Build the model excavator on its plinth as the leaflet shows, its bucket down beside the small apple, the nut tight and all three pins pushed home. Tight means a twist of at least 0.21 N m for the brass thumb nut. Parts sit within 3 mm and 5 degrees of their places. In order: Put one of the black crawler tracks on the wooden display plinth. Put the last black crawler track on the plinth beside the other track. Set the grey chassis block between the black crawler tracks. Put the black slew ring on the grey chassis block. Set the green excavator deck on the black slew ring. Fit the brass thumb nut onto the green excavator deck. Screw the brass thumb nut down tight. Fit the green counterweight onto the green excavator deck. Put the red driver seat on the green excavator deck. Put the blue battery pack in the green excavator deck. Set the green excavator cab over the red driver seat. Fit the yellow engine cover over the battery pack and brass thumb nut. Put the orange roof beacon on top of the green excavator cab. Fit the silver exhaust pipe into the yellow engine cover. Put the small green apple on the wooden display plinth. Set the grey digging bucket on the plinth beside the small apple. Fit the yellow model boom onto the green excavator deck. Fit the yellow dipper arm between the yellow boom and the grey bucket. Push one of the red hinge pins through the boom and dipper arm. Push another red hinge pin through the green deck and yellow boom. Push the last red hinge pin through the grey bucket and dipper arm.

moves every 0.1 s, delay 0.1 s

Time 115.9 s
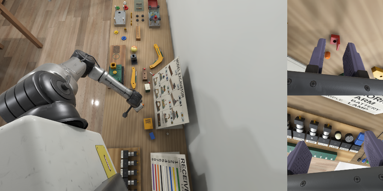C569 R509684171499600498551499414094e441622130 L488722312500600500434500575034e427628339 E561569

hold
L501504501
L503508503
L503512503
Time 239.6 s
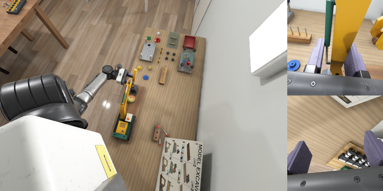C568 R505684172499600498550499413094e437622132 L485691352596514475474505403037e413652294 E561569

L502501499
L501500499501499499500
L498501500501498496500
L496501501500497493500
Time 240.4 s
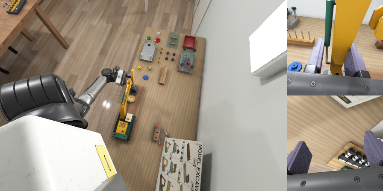C568 R505684172499600498550499413094e437622132 L483692352598502482482509402037e417654291 E561569

L497501500502494495500
L498500499502494497500
L498500499503496499500
L499500499503498499500
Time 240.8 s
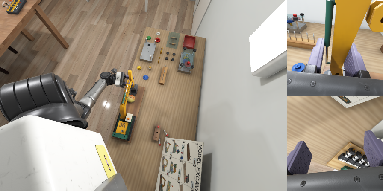C568 R505684172499600498550499413094e437622132 L482692352599495490490512401037e418655287 E561569

hold
L500500500
L499500500500500499500
L499500500500501498500
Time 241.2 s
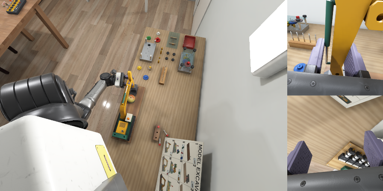C568 R505684172499600498550499413094e437622132 L481692352599495491492515401037e418655287 E561569

L500500499501503499500
L500500499502505501500
L501500498503507501500
L501500498503508501500
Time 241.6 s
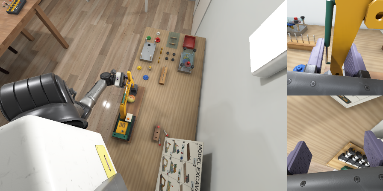C568 R505684172499600498550499413094e437622132 L481692351599495485486517402037e418654290 E561569

L501500498503507501500
L500500498504506501500
L500501497505504500500
L500501496506501499500
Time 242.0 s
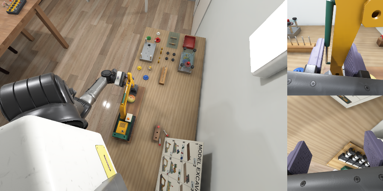C568 R505684172499600498550499413094e437622132 L482692350597497475477522405037e418653293 E561569

L500501496507500499500
L499502496507500499500
L499503496506500499500
L500504497505500499500
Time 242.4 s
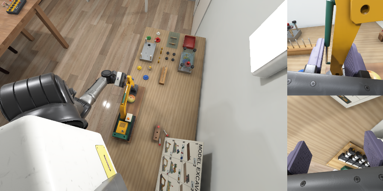C568 R505684172499600498550499413094e437622132 L481693348597498475477533408037e418654292 E561569

L500505498504500500500
L500505499502500500500
L500505499501500500500
L501506499
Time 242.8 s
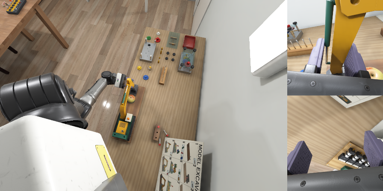C568 R505684172499600498550499413094e437622132 L481695348597498475477537410037e419654292 E561569

L500505500
hold
hold
L500500500500500500500
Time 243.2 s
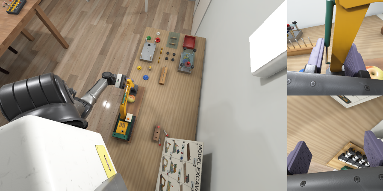C568 R505684172499600498550499413094e437622132 L481696348597498474477537410037e419654292 E561569

hold
hold
hold
L500500500500500500516
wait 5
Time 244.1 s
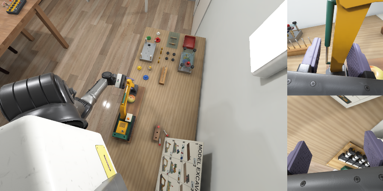C568 R505684172499600498550499413094e437622132 L481696348597498474477537410053e419654292 E561569

hold
L497501501
L492501501
L486499500
L480496498
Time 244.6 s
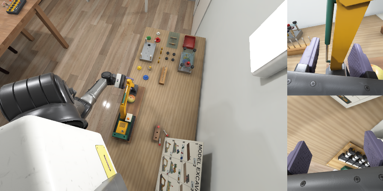C568 R505684172499600498550499413094e437622132 L479696348597498475477537410053e418653293 E561569

L477488490
L476479480
L478471468500501501500
L481463459
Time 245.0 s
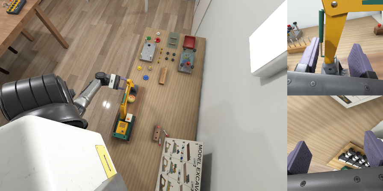C568 R505684172499600498550499413094e437622132 L469690342597499474477537410053e407651281 E561569

L486459453500505504500
L489459450500510508500
L491463448500516513500
L492471445501522518500
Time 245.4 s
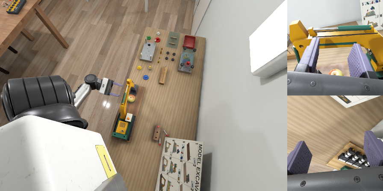C569 R505684172499600498550499413094e437622132 L463672322593508464464534413053e390642265 E561569

L495483442504527522500
L497495441508530525500e472477510
L501508441512531524500e483486515
L505519443515531523500e493495519
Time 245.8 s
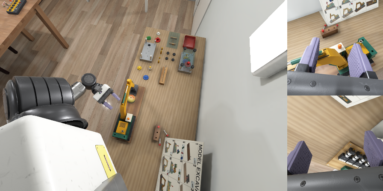C568 R505684172499600498550499413094e437622132 L461667297564541435424521439053e378632267 E561569

L510527446519531520500e505506520
L516532449523530516500e517516517
L523536453527528511500e527524511
L528537458529526507500e534527504
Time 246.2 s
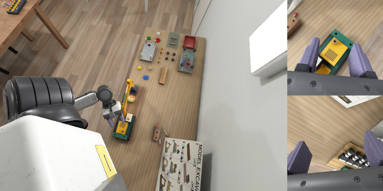C568 R505684172499600498550499413094e437622132 L466680273517574435402509483053e385638274 E561569

L533537463529523502500
L538537467529521497500
L542538471527518493500
L545538474524515490500
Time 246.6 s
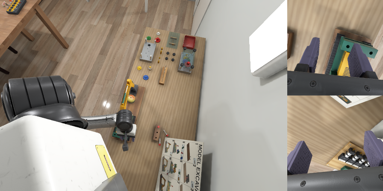C568 R505684172499600498550499413094e437622132 L481697257500595470402507521053e402649271 E561569

L548538477520512490500
L549537478515508492500
L549534480509505494500
L547531483504502496500
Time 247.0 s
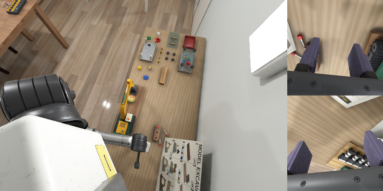C568 R505684172499600498550499413094e437622132 L502713247510599495408511539053e421656264 E561569

L540526488e543508492
L533520491
L523513495
L514507497
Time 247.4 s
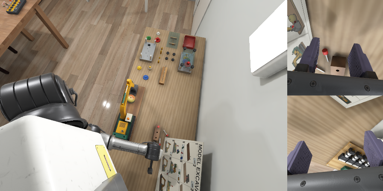C568 R505684172499600498550499413094e436622132 L519723241512599498409512540053e437658260 E561569

L507504499500500500500
hold
hold
hold
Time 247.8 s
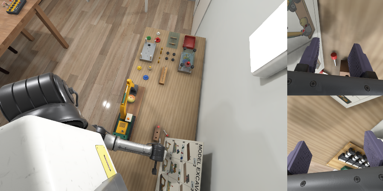C568 R505684172499600498550499413094e437622132 L522725241512599498409512540053e439658260 E561569

hold
hold
L502501504500495500467
L504503508500490500500
L507504512500484500500
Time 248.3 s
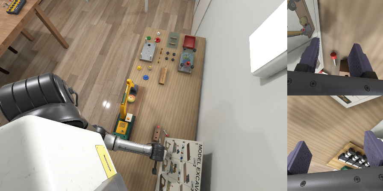C568 R505684172499600498550499413094e437622132 L522725242512599498407512535053e439658259 E561569

L508506514500480500500
L507510512500484500500
L505513508500490500500
L502512504500495500500
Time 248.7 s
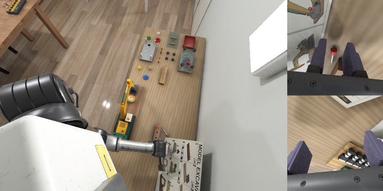C568 R505684172499600498550499413094e437622132 L525729247512599501401512512022e443658256 E561569

L501509501
L500505500
hold
hold
